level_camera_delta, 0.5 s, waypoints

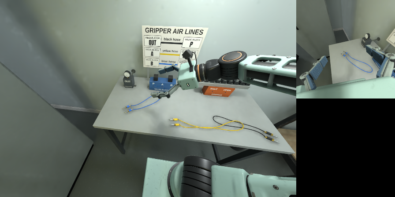R 38 301 376, -80 50 34, 28 -19 94, 138. Base. Camera 608, 0 74 67, 100 0 0

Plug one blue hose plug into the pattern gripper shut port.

R477526532545451485500
